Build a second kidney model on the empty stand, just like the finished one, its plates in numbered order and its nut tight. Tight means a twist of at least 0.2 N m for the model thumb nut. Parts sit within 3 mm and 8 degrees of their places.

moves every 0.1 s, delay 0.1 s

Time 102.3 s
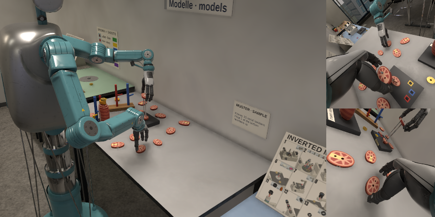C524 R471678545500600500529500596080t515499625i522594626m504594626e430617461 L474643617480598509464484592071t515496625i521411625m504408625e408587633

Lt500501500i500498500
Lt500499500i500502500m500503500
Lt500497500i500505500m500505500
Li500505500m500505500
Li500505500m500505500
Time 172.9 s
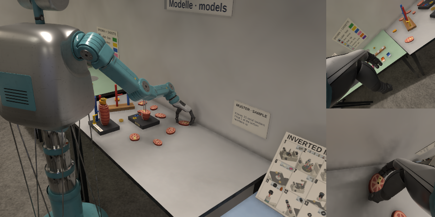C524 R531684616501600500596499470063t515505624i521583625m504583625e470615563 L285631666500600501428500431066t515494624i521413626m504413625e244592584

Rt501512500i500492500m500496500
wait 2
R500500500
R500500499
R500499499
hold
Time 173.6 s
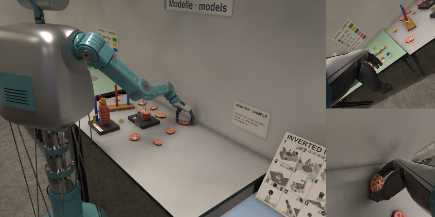C524 R531684616501600500596499471062t515506624i521583626m504583626e470615563 L285631666500600501428500431066t515494624i521413626m504413625e244592584

R500498500
R500496500
R500493500
R499492500
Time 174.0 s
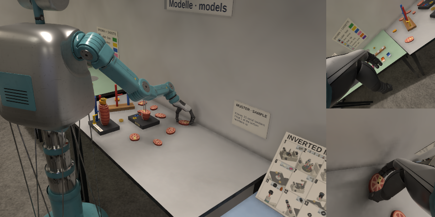C524 R531683616501600501596499471062t515506624i521583626m504583626e470615562 L285631666500600501428500431066t515494624i521413626m504413625e244592584

hold
R500498500
hold
hold
R498493500500497500500e504500491
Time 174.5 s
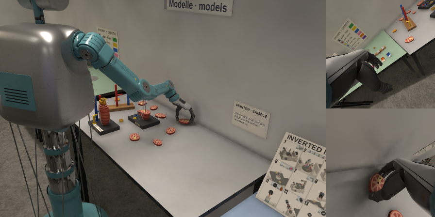C524 R531681616501600500596499470062t515506624i521583626m504583626e470615561 L285631666500600501428500431066t515494624i521413626m504413625e244592584

R495484500500494500500e507501484
R492475500500491500500
R490469500500488500500
R490462500500486500500
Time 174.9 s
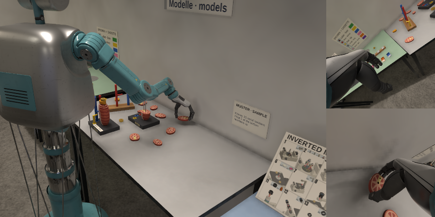C524 R528673616501600501598499480062t515506624i521583626m504583626e473616553 L285631666500600501428500431066t515494624i521413626m504413625e244592584

R489456500500484500500
R487454500499483500500
R487454499499483500500
R486454499500484500500e516485482
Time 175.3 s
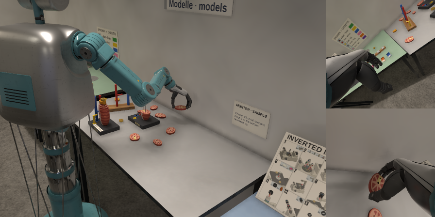C524 R523654616502600501600498504062t515506624i521582626m504583626e479613543 L285631666500600501428500431066t515494624i521413626m504413625e244592584

R486454499500483501500
R486459499499483501500
R486465500500482500500
R486475501500482500500
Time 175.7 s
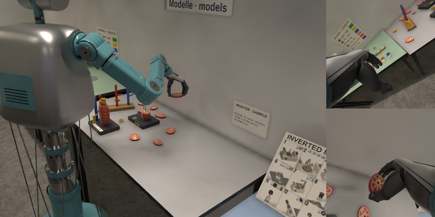C524 R518638616502600501597498525062t515506624i521582626m504583626e483608538 L285631666500600501428500431066t515494624i521413626m504413625e244592584

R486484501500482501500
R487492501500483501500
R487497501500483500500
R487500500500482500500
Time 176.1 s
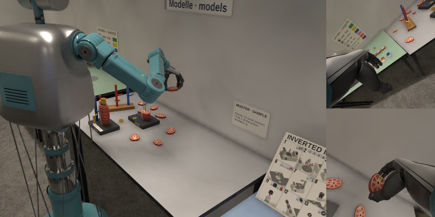C524 R511630616502600501585498552062t515506624i521582626m504583626e486603532 L285631666500600501428500431066t515494624i521413626m504413625e244592584

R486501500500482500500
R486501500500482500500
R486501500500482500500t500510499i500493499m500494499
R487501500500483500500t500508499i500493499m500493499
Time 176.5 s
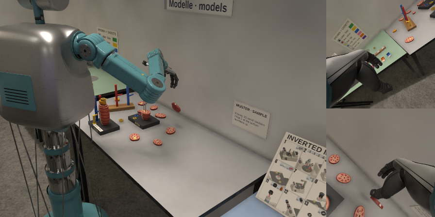C524 R505630617502600502568497573046t516516624i521575625m504580625e487601526 L285631666500600501428500431066t515494624i521413626m504413625e244592584

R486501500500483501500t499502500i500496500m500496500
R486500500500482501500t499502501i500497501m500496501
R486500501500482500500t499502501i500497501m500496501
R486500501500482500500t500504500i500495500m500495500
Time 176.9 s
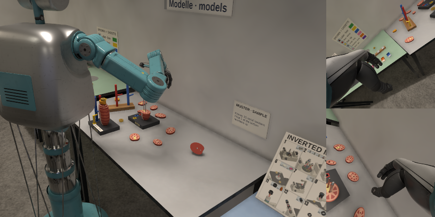C524 R499631617501600502547498588035t515521624i521569625m504573625e488598522 L285631666500600501428500431066t515494624i521413626m504413625e244592584

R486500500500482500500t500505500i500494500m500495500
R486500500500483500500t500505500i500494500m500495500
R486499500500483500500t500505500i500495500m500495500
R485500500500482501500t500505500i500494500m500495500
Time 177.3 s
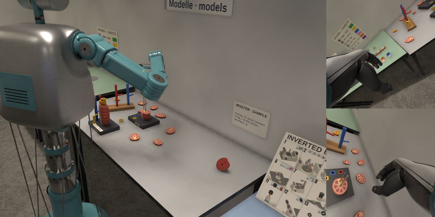C524 R493631617501600502522498597023t515527625i521563626m504567625e490595520 L285631666500600501428500431066t515494624i521413626m504413625e244592584

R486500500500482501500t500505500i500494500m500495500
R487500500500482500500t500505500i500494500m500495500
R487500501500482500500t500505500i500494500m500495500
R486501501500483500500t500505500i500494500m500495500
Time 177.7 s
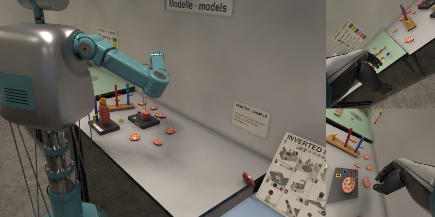C524 R487630617501600502496498600010t515533625i521556626m504561625e491592521 L285631666500600501428500431066t515494624i521413626m504413625e244592584

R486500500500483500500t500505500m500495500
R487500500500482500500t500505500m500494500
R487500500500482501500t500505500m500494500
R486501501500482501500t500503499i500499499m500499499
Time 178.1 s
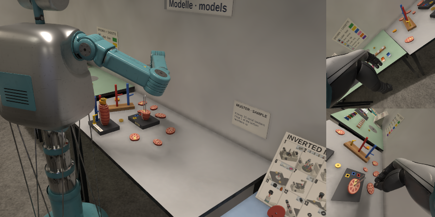C524 R482631617501600502473498596000t516538625i521551626m504555626e492591522 L285631666500600501428500431066t515494624i521413626m504413625e244592584

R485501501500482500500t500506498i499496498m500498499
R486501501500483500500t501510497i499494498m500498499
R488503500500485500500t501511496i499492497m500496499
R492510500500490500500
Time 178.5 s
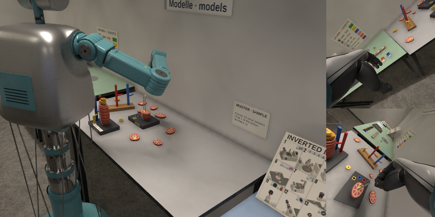C524 R475631617500600503447498585000t515542624i521551626m504551625e492593527 L285631666500600501428500431066t515494624i521413626m504413625e244592584

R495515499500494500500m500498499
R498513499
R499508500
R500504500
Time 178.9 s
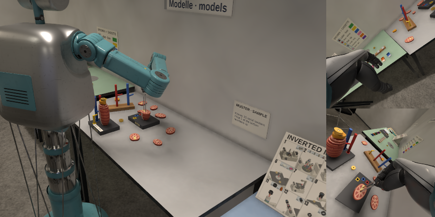C524 R473636617499600503440497580000t515542624i521550625m504550624e491595528 L285631666500600501428500431066t515494624i521413626m504413625e244592584

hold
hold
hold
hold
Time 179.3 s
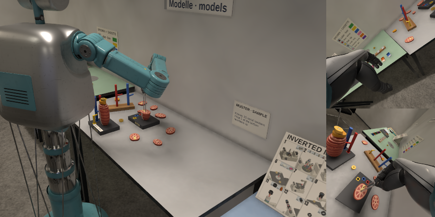C524 R473637617499600503440498580000t515542624i521550625m504550624e491596527 L285631666500600501428500431066t515494624i521413626m504413625e244592584

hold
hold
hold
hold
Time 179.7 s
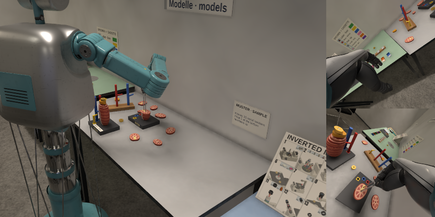C524 R473637617499600503440498580000t515542624i521550625m504550624e491596527 L285631666500600501428500431066t515494624i521413626m504413625e244592584

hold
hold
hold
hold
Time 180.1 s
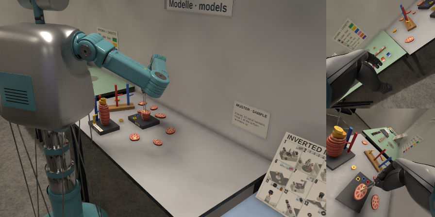C524 R473637617499600503440498580000t515542624i521550625m504550624e491596527 L285631666500600501428500431066t515494624i521413626m504413625e244592584

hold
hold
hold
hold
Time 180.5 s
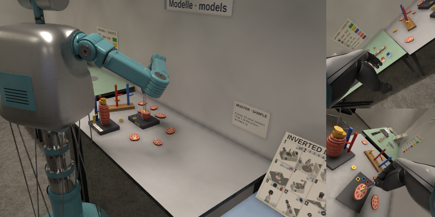C524 R473637617499600503440498580000t515542624i521550625m504550624e491596527 L285631666500600501428500431066t515494624i521413626m504413625e244592584

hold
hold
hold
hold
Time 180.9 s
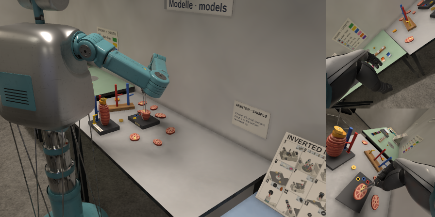C524 R473637617499600503440498580000t515542624i521550625m504550624e491596527 L285631666500600501428500431066t515494624i521413626m504413625e244592584

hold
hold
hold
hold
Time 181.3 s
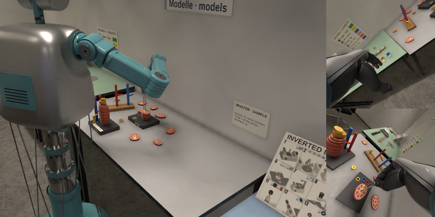C524 R473637617499600503440498580000t515542624i521550625m504550624e491596527 L285631666500600501428500431066t515494624i521413626m504413625e244592584

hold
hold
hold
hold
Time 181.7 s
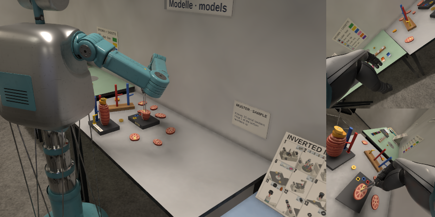C524 R473637617499600503440498580000t515542624i521550625m504550624e491596527 L285631666500600501428500431066t515494624i521413626m504413625e244592584

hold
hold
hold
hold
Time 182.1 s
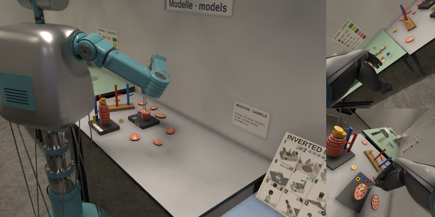C524 R473637617499600503440498580000t515542624i521550625m504550624e491596527 L285631666500600501428500431066t515494624i521413626m504413625e244592584

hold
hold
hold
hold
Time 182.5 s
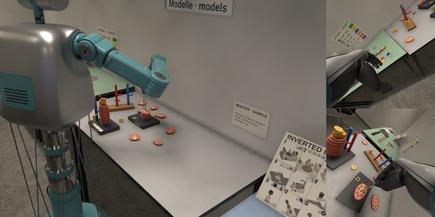C524 R473637617499600503440498580000t515542624i521550625m504550624e491596527 L285631666500600501428500431066t515494624i521413626m504413625e244592584

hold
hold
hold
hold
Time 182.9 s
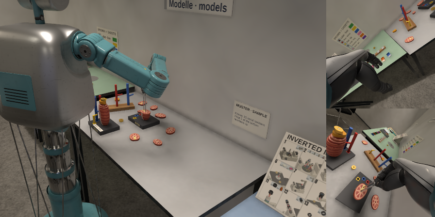C524 R473637617499600503440498580000t515542624i521550625m504550624e491596527 L285631666500600501428500431066t515494624i521413626m504413625e244592584

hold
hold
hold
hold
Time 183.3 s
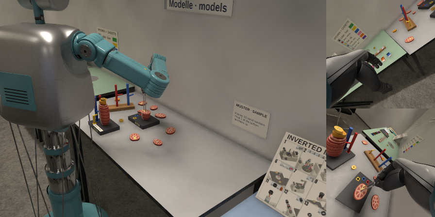C524 R473637617499600503440498580000t515542624i521550625m504550624e491596527 L285631666500600501428500431066t515494624i521413626m504413625e244592584

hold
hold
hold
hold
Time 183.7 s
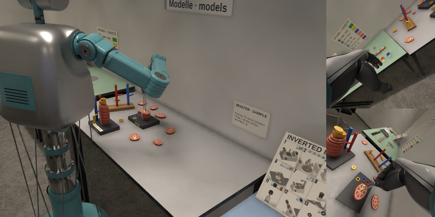C524 R473637617499600503440498580000t515542624i521550625m504550624e491596527 L285631666500600501428500431066t515494624i521413626m504413625e244592584

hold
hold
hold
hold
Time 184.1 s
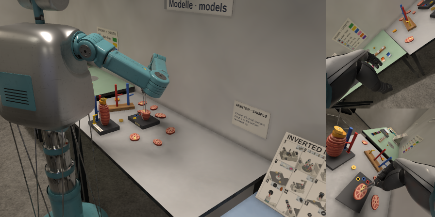C524 R473637617499600503440498580000t515542624i521550625m504550624e491596527 L285631666500600501428500431066t515494624i521413626m504413625e244592584

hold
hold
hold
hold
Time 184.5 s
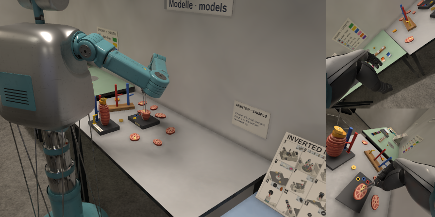C524 R473637617499600503440498580000t515542624i521550625m504550624e491596527 L285631666500600501428500431066t515494624i521413626m504413625e244592584

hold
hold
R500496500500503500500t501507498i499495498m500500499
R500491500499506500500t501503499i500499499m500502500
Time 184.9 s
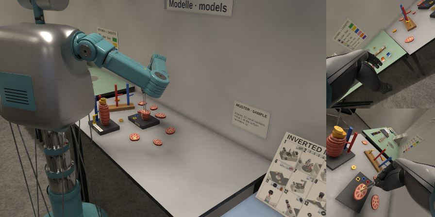C524 R473637617499600503441498580000t514542624i521551625m504550624e491595527 L285631666500600501428500431066t515494624i521413626m504413625e244592584

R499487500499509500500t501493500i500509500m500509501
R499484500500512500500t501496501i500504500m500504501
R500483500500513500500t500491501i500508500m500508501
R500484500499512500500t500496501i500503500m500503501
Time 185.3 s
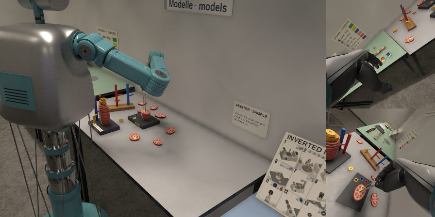C524 R473631617500600502453498588003t515538624i521556626m504556625e492592525 L285631666500600501428500431066t515494624i521413626m504413625e244592584

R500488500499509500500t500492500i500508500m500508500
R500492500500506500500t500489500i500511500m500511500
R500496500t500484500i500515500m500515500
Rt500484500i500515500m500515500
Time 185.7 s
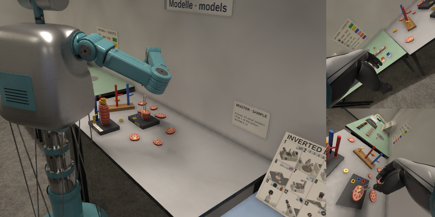C524 R473626617500600501464499593024t515528625i521567625m504567625e493590525 L285631666500600501428500431066t515494624i521413626m504413625e244592584

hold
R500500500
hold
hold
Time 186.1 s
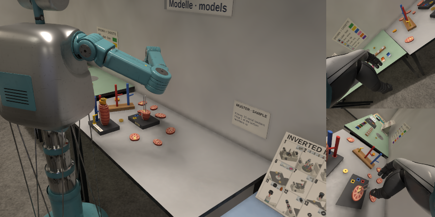C524 R473626617500600501464499593050t515515625i521579625m504579625e493590525 L285631666500600501428500431066t515494624i521413626m504413625e244592584

hold
B498497500
B494492500
B490487500
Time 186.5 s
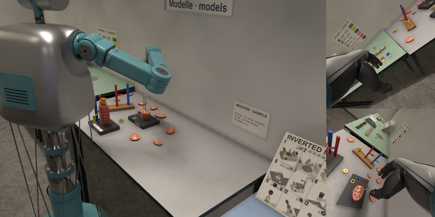C524 R474626616500600501464499593050t515514625i521579625m504579625e494590523 L285631665500600500428500431066t515494624i521413626m504413625e245592582

B485482500
B481476500
B478471500
B475467500
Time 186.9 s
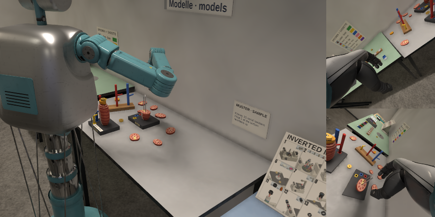C524 R480626605500600501464499593050t515514625i521579625m504579625e501590512 L292631654500600501428500431066t515494624i521413626m504413625e252592571

B471463500
B468459500
B465456501
B463453501
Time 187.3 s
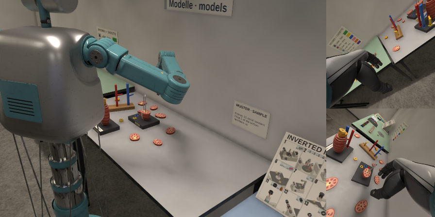C524 R493626585500600501464499593050t515514625i521579625m504579625e513590493 L305631634500600501428500431066t515494624i521413626m504413625e264592552

B461450500
B460448500
B458446500
B457445500
